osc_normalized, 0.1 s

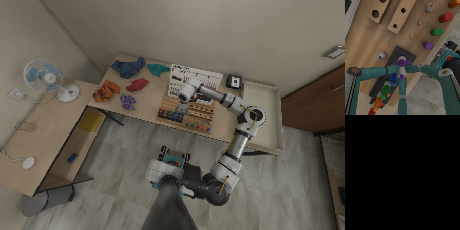R 472 48 146, 0 1 -100, -100 -3 0, 11, tips 0 -13 198, 9 6 198, -10 6 199. Base. Camera 115 12 999, 34 11 -93, 29 -96 0

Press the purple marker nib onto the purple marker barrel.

[-0.003, 0.003, -0.026, 0.000, 0.000, 0.000, 0.89, 0.000, 0.010, -0.006, -0.007, -0.008, -0.001, 0.004, -0.004, -0.006, 0.000, 0.000, 0.000]
